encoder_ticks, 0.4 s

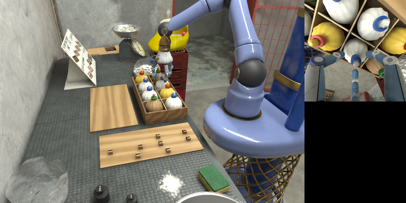R joints 103 42 63 107 -43 57 67, 306 -368 118, 3 0 -100, 2 -100 0, 60, tips 0 -38 146, 33 19 147, -33 19 146. Torso joints 457. Base. Camera 591 661 632, -18 -83 -53, -98 22 -1
3219,2530,2759,3270,1554,2701,2809,60,0,-38,146,33,19,147,-33,19,146,457,0,0,2048

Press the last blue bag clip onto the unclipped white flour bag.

3245,2491,2800,3250,1603,2749,2779,60,0,-38,146,33,19,146,-33,19,146,456,0,0,2048
